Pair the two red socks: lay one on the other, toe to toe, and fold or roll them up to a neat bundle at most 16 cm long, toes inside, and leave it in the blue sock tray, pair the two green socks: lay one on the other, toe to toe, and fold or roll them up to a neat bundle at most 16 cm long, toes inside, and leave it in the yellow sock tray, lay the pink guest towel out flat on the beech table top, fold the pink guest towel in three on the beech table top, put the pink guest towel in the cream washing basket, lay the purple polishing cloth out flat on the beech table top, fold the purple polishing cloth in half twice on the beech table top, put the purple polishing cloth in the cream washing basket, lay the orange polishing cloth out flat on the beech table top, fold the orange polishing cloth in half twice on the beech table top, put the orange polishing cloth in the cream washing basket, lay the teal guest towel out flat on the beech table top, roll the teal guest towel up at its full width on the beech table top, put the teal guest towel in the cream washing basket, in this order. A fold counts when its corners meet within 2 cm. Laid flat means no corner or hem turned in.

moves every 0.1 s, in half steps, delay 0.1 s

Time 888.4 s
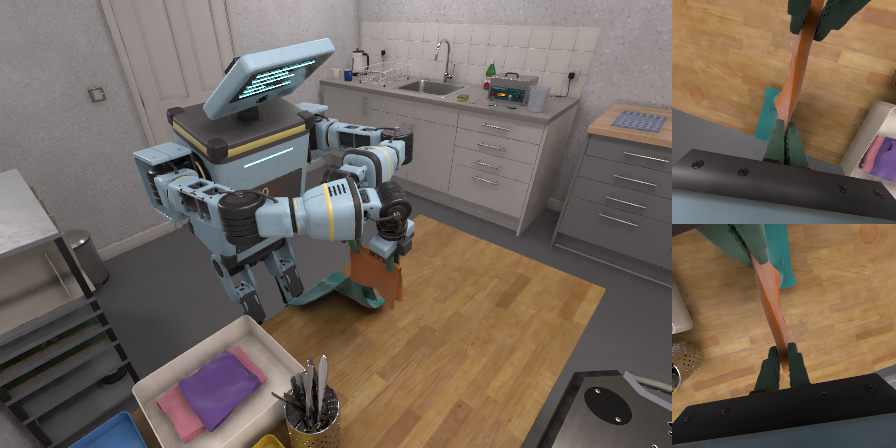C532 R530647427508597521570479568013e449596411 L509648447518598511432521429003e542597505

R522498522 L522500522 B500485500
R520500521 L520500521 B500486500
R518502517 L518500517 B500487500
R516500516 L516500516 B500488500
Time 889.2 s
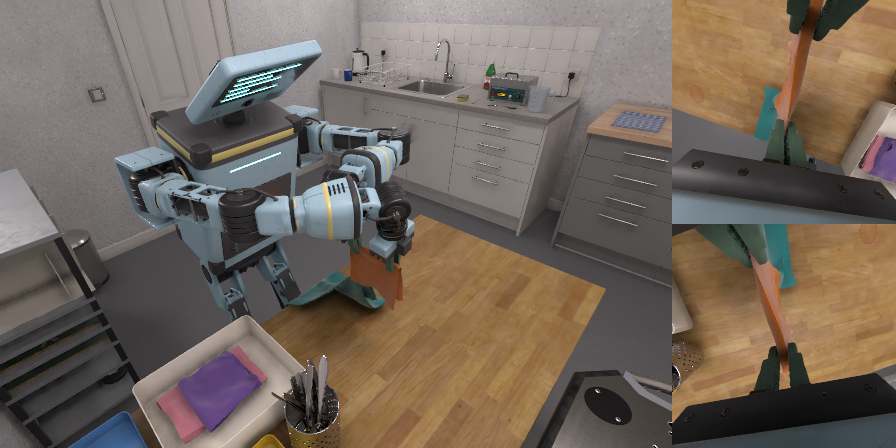C532 R530647427508597521570479568013e449596413 L509648447518598511432521429003e540597506

R510498510 L510498510 B500493500
R509500508 L508500507 B500494500
R507500504 L506500506 B500495500
R504500505 L504500505e503492506 B500496500
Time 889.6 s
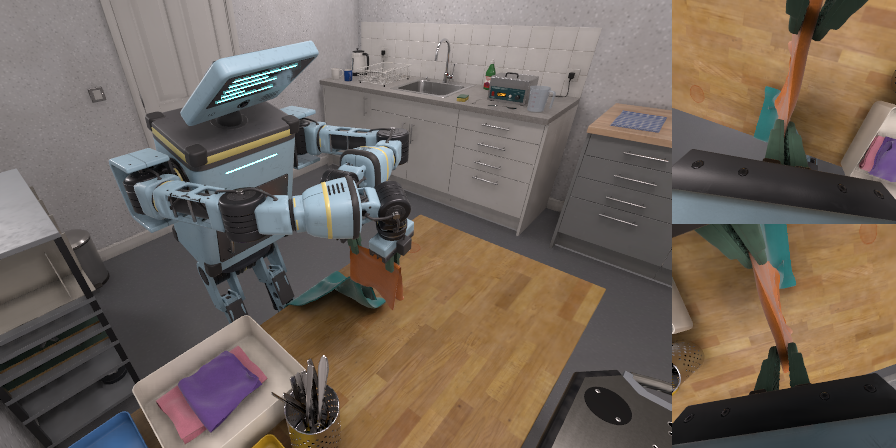C532 R530647427508597521570479568013e449596414 L509648447518598511432521429003e539598506

L503500502
hold
hold
hold
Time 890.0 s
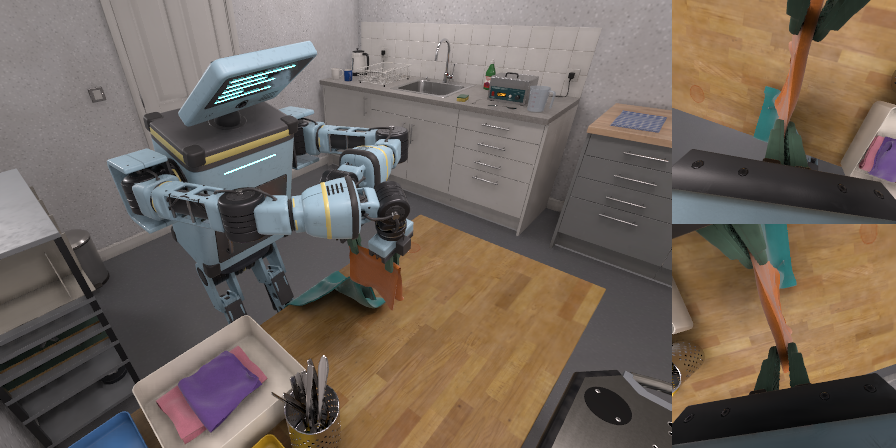C532 R530647427508597521570479568013e449596414 L509648447518598511432521429003e539597506

hold
hold
hold
R486506492 L490504497
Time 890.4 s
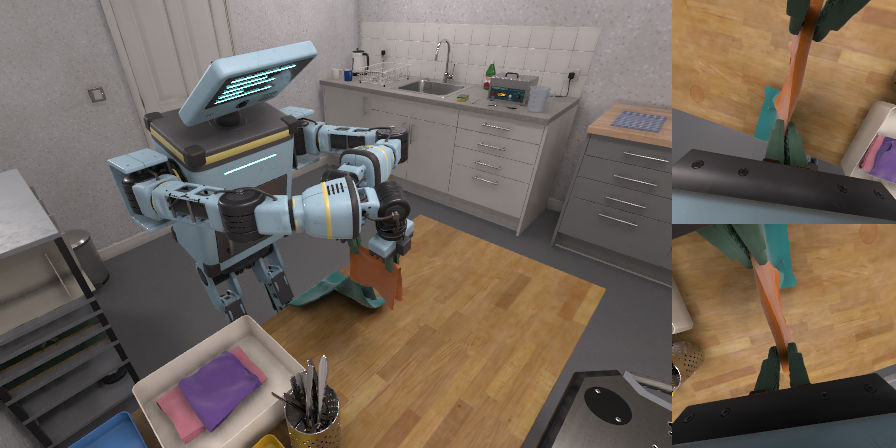C532 R530647427508597521570479568013e449596414 L509648447518598511432521429003e539597506

R474512485 L481508493e492488486
R467516481 L474510489e488478481
R467514485 L472510488
R465516489 L468514491
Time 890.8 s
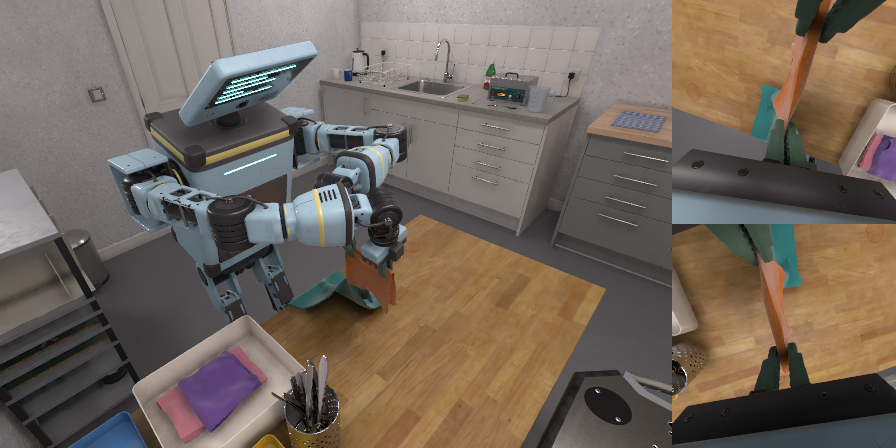C532 R525649424509597521570479568013e444597407 L505650445519598511432521429003e538594504

R462520490 L465520493
R460522489 L459522490
R459524490 L458524489
R458526492 L458526492
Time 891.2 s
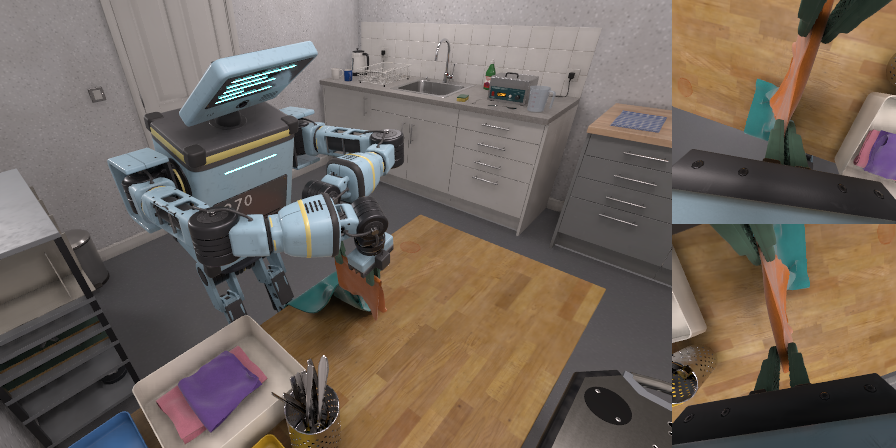C532 R517653422509597521570479568013e437598399 L497654443518598512432521429003e534596499

R457528494e465506468 L457528494
R458528497 L459528495
R457528498 L458526497
R459530499 L459526499
